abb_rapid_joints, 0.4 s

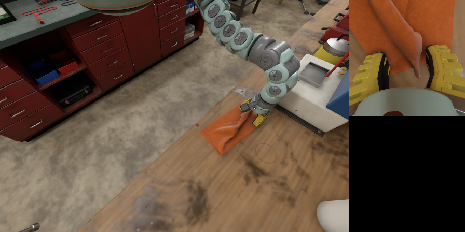R joints 3 14 32 9 43 -33 99, 508 -306 15, -3 5 -100, -53 85 6, 51. Torso joints 737. Camera 202 -629 522, -1 52 -85, 100 2 0
MoveAbsJ [2.9,13.6,31.7,9.0,43.4,-33.3,98.5], vmax, fine, tool0;
g_MoveTo 51.3;
Set_torso [737.3];

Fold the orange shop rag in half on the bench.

MoveAbsJ [5.7,15.6,29.4,7.8,36.3,-33.2,95.0], vmax, fine, tool0;
g_MoveTo 35.3;
